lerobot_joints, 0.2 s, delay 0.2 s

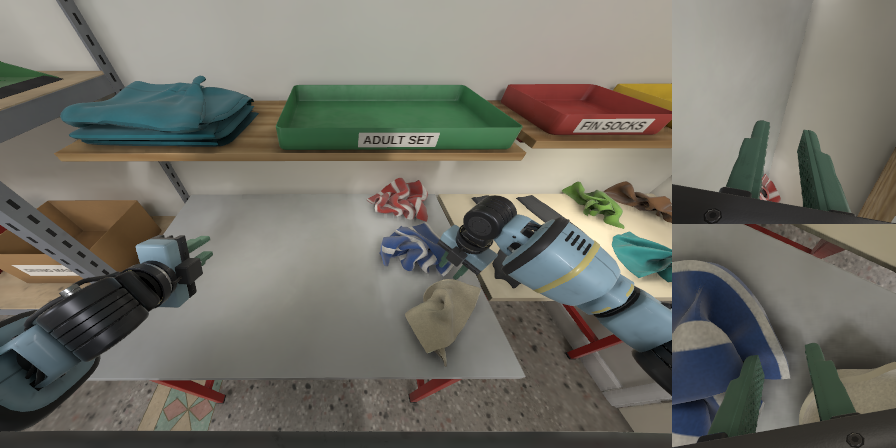R joints 74 46 -52 96 58 -94 -88, 533 -309 788, 8 -3 -100, -81 -59 -5, 34. L joints 39 57 -25 143 11 -73 -33, 486 276 937, 88 -4 -48, 48 0 88, 24. Torso joints 400. Base. Head 0 46. Camera 197 0 1306, 70 0 -72, 0 -100 0
{"right_j1.pos": 74.3, "right_j2.pos": 45.6, "right_j3.pos": -51.8, "right_j4.pos": 95.6, "right_j5.pos": 58.0, "right_j6.pos": -94.0, "right_j7.pos": -87.9, "right_grip.pos": 31, "left_j1.pos": 39.2, "left_j2.pos": 56.8, "left_j3.pos": -25.4, "left_j4.pos": 143.4, "left_j5.pos": 10.9, "left_j6.pos": -73.1, "left_j7.pos": -33.1, "left_grip.pos": 22, "t1.pos": 399.8, "forward.pos": 0.0, "left.pos": 0.0, "turn_left.pos": 0.0, "pan.pos": 0.1, "tilt.pos": 45.8}

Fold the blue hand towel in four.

{"right_j1.pos": 75.4, "right_j2.pos": 44.2, "right_j3.pos": -54.6, "right_j4.pos": 93.9, "right_j5.pos": 55.8, "right_j6.pos": -95.0, "right_j7.pos": -92.4, "right_grip.pos": 31, "left_j1.pos": 39.2, "left_j2.pos": 56.8, "left_j3.pos": -25.4, "left_j4.pos": 143.4, "left_j5.pos": 10.9, "left_j6.pos": -73.1, "left_j7.pos": -33.1, "left_grip.pos": 22, "t1.pos": 399.7, "forward.pos": 0.0, "left.pos": 0.0, "turn_left.pos": 0.0, "pan.pos": 0.1, "tilt.pos": 45.8}
